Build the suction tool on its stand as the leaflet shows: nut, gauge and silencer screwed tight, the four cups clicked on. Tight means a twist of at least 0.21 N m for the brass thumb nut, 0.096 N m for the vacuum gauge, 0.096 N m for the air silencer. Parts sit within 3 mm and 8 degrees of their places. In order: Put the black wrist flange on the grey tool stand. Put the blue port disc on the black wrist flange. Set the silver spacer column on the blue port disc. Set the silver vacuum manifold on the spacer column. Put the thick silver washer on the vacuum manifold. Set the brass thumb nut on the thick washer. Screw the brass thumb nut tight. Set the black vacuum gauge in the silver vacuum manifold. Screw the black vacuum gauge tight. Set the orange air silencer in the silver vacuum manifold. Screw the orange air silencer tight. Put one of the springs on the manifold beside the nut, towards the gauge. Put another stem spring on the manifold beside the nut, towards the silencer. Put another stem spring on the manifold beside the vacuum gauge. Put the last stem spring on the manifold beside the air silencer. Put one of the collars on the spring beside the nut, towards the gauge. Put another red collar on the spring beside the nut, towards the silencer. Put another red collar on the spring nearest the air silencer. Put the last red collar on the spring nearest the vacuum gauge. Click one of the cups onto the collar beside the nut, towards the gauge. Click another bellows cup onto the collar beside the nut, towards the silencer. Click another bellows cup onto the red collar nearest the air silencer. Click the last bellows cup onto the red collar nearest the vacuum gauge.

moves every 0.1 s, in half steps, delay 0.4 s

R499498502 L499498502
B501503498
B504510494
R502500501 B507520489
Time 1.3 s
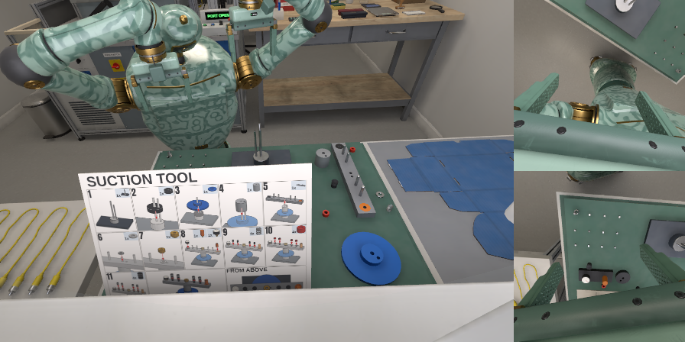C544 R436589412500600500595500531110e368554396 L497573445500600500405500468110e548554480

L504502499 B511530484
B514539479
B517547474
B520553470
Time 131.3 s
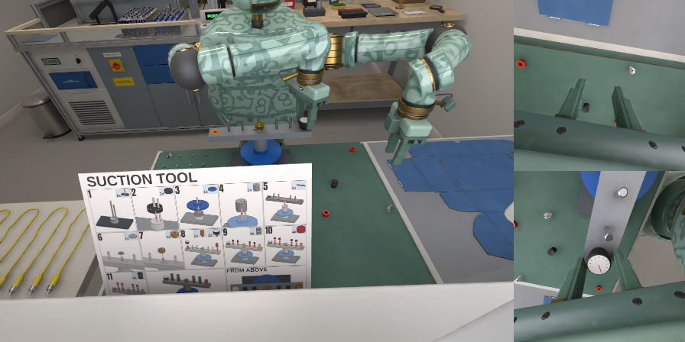C544 R533606407501600500433500574040e461558398 L587615376500600500494500400039e628564435

R499498502500384500500
R500500500500384500500
R498500499500382500500
R499498502501382498500
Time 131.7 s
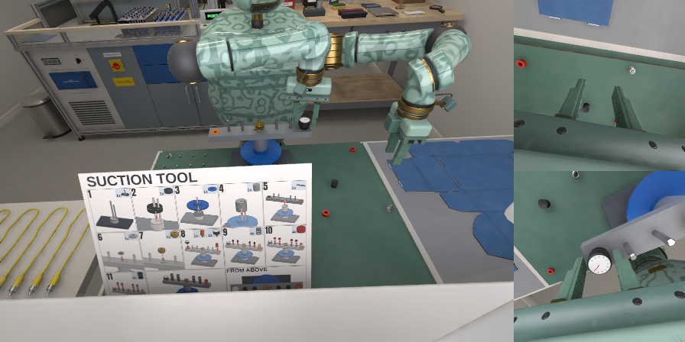C544 R533606407500600501400500496040e461554399 L587615376500600500494500400039e628564435

R499498502501384498500e497496501
R500498500500384500500
R500500500500384500500
R499500502500382500500
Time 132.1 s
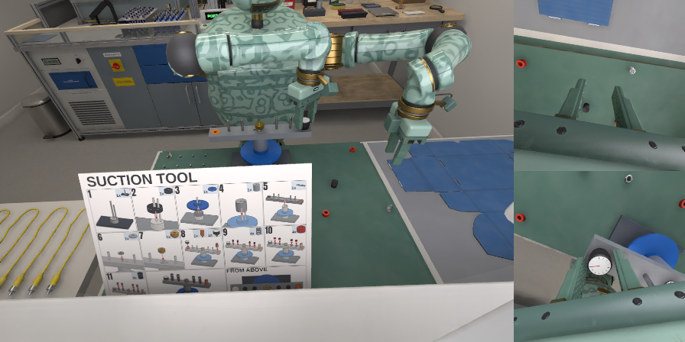C544 R533606407500600501439501421040e460551400 L587615376500600500494500400039e628564435

R499498502500382500500
R499498502500384500500
R499498502500384500500
R500498500500384500500e500500500
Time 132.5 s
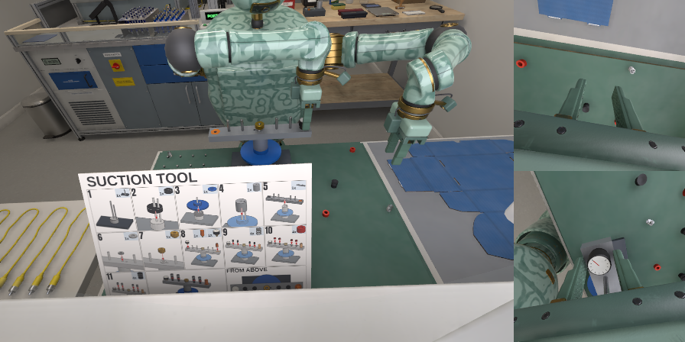C544 R533606407500600501521501402040e460549401 L587615376500600500495500400039e628564435

R500498500500384500500
R499500502500384500500
R499500502500392500461
R499498502500430500500
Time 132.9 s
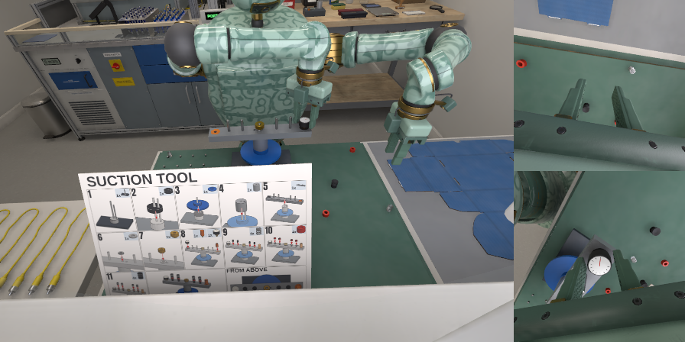C544 R533606407500600500589500454040e460548401 L587615376500600500494500400039e628564435

R500498500
hold
R500498500500508500500
R500498500500550500500
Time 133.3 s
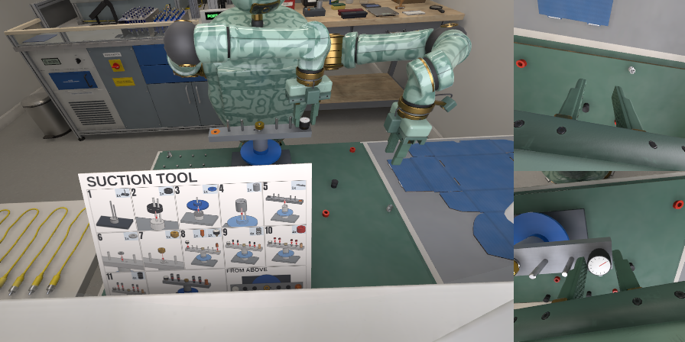C544 R533606408501600500595499532031e460547402 L587615377500600500494500400039e628564435

R500498500500592500500
R500498500500612500500
R500498500500616500500
R500498500500618500500
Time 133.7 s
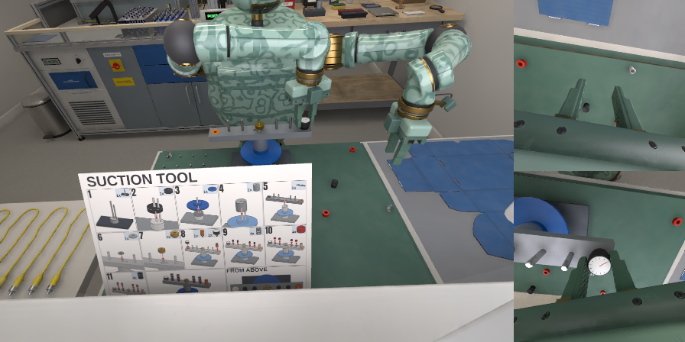C544 R533606408501600500595499530030e460547402 L587615377500600500495500400039e628564435

R500498500500618500500e498514493
R500498500500616500500
R499498502500616500500
R499498502500618500500
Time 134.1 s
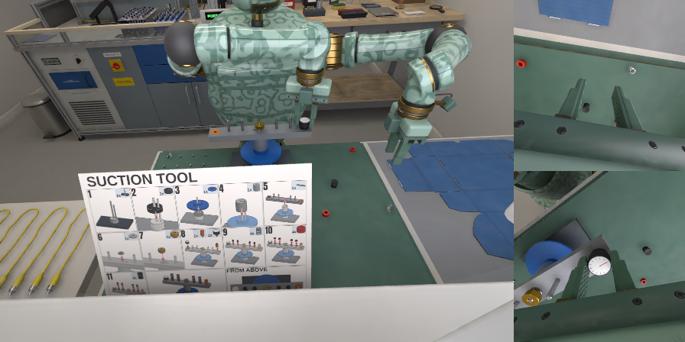C544 R533606408501600501587500450030e460548401 L587615377500600500495500400039e628564435

R497498501500618500500
R499500502500616500500
R499500502500616500500
R499500502500618500500
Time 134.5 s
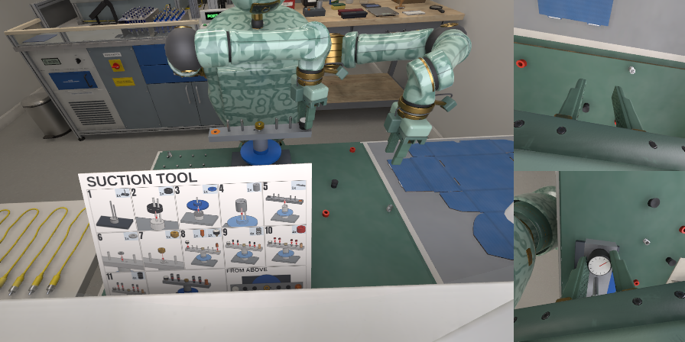C544 R533606407501600501517500401030e460550400 L587615376500600500495500400039e628564435

R499500504500616500500
R499500504500616500500
R499500504500618500500
R499500504500616500500e500518494
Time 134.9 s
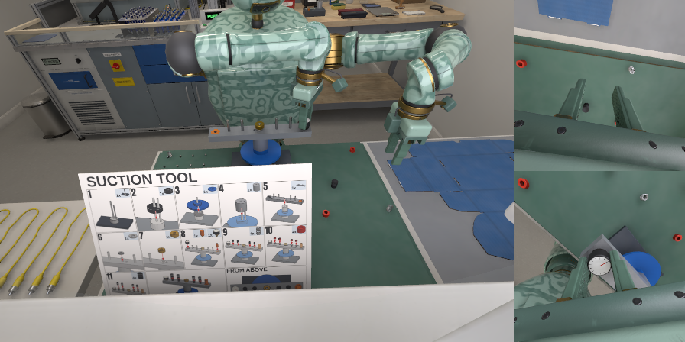C544 R533606407501600501435501424030e460552399 L587615376500600500494500400039e628564435

R501500504500616500500
R501500504500616500500
R501500504500618500500 L501498503
R501500504500618500500
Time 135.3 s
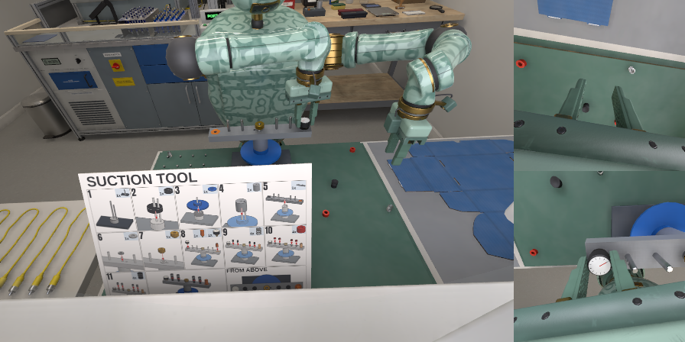C544 R533606407501600500400501501030e460555398 L587615376500600500494500400039e628564435

R499500502500618500500e506528494
R498500499500622500500
R497500501500612500500
R499500504500572500500
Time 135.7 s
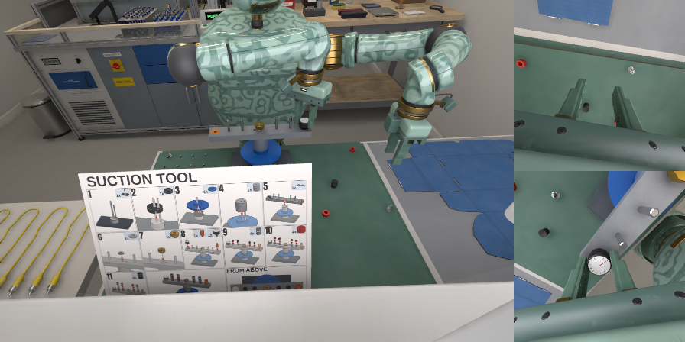C544 R533606408501600500435500576031e461558397 L587615377500600500495500400039e628564436

R499500504500528500500
hold
hold
R499500504502502501509
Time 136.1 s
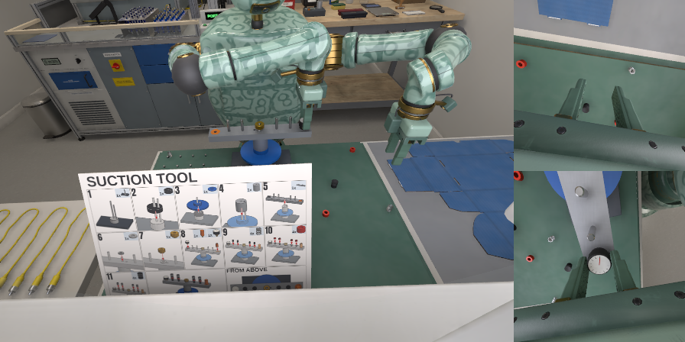C544 R533606407501600500511500599031e462563396 L587615376500600500494500400039e628564436

hold
R499500502500500500500
hold
hold
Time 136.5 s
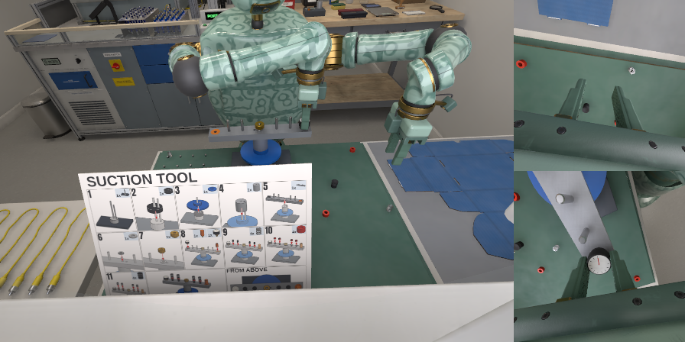C544 R533606407501600500516500599032e462563396 L587615376500600500494500400039e628564435

hold
R500480500
R494462498500496500500
R470448489500480500500
R441446473500462500500
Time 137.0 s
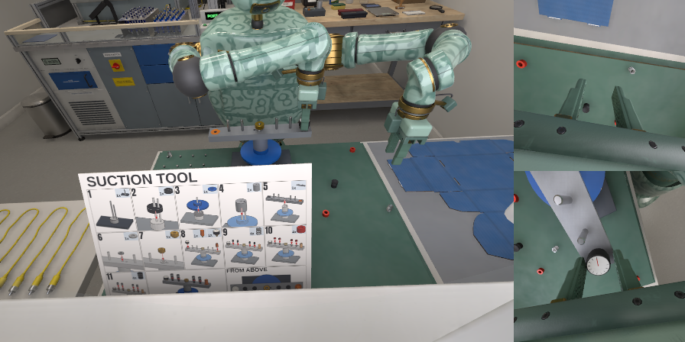C544 R533606408501600501517499599039e462564396 L587615377500600500494500400039e628564436

R416462461500440500500
R403484455499424502500
R400502452499410502500
R400510452501402503505
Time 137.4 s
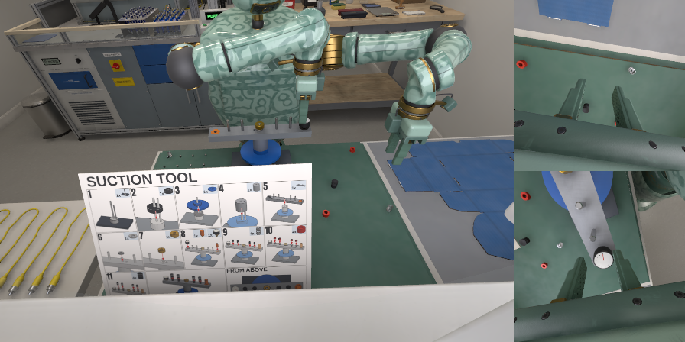C544 R527597404501600500502500600039e455556397 L587615377500600500494500400039e628564436

R401516454501398503500
R405518455499398502504
R409520457499396502500
R412524460499396502500
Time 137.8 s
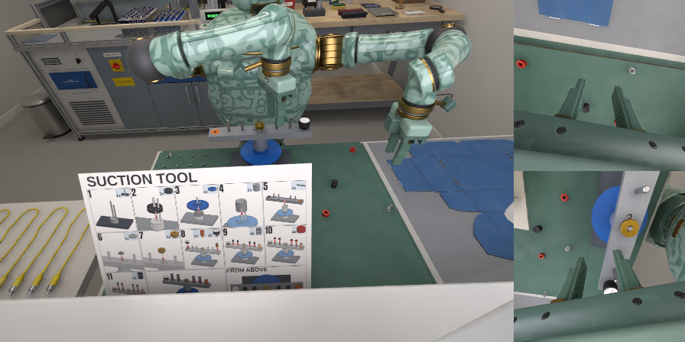C544 R506596394501600500442500581043e434553396 L587615377500600500495500400039e628564436

R412528460500396500500
R412530460500396500500
R411534457499396502500
R411538457499398502500
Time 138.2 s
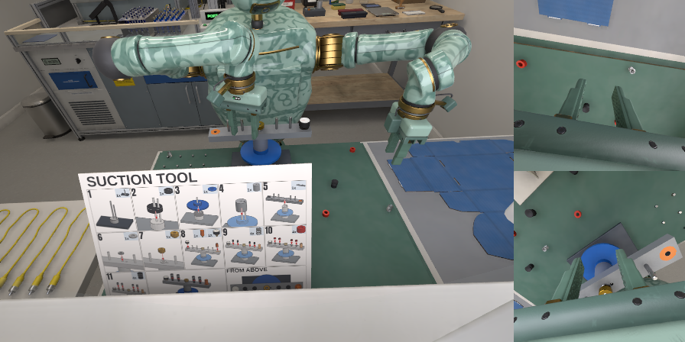C544 R486600384500600500402500518047e415553400 L587615377500600500494500400039e628564436

R410544459499404502500
R410552459500410500500
R418560462502422501500
R430564468499438502500
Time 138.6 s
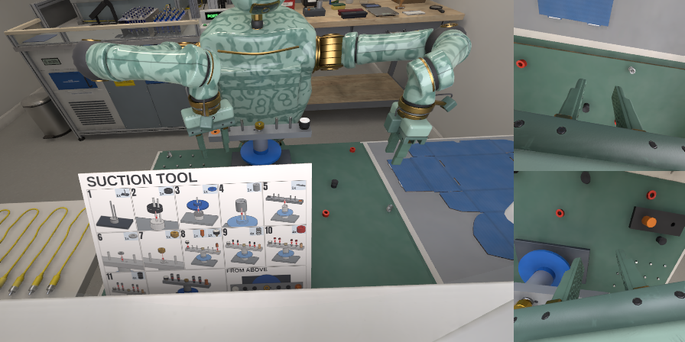C544 R467608375501600499417500444047e401555406 L587615377500600500494500400039e628564436

R456556480499462502500
R480540492500484500500
R492520498
hold
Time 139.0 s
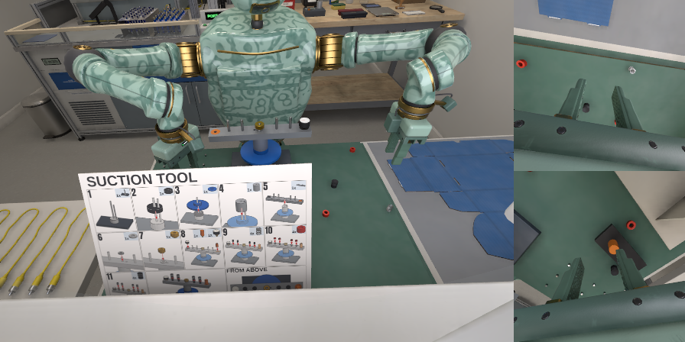C544 R450621366501600500461500408047e392561411 L587615377500600500494500400039e628564436

hold
R501500503
R502502501499500502489
R503512499
